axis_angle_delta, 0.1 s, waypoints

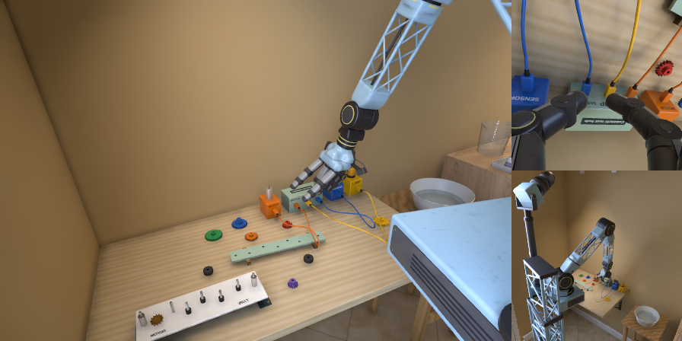R 651 166 101, 19 28 -94, -43 89 17, 21, tips 0 -23 176, 30 121 160, 0 21 178, -30 124 157. Camera -198 491 610, 90 -9 -43, -14 -99 -7

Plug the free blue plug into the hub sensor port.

position: -3.8 -0.7 4.2; rotation: -0.80 0.57 -0.19 7.3; gripper: 4.8; thumb: 0.0 -1.5 0.0; index: 0.0 0.2 -0.2; middle: 0.0 1.5 0.0; ring: 0.0 0.0 0.0
